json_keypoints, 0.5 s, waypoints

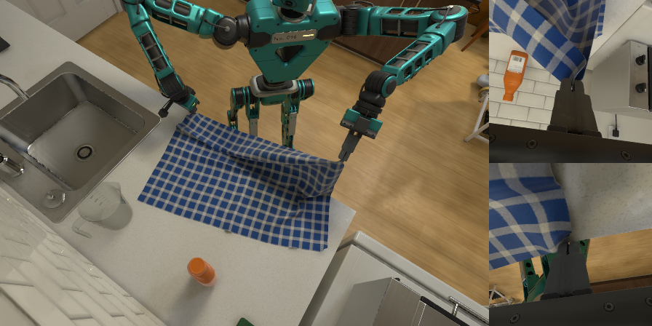R 155 -378 23, -23 23 -95, -71 -71 0, 1. L 547 30 233, 59 -45 -67, 61 79 0, 2. Camera 865 -345 933, -44 12 -89, 19 98 4
{"right": {"points": [182.1, -405.1, 136.6, 162.5, -370.4, 22.9, 147.5, -385.3, 22.9]}, "left": {"points": [476.6, 84.5, 313.2, 554.1, 38.8, 233.1, 540.7, 21.3, 233.1]}}

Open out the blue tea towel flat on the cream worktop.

{"right": {"points": [182.1, -405.0, 136.6, 176.3, -356.6, 22.9, 133.7, -399.0, 22.9]}, "left": {"points": [476.7, 84.4, 313.1, 555.0, 39.7, 232.9, 540.1, 20.2, 233.0]}}
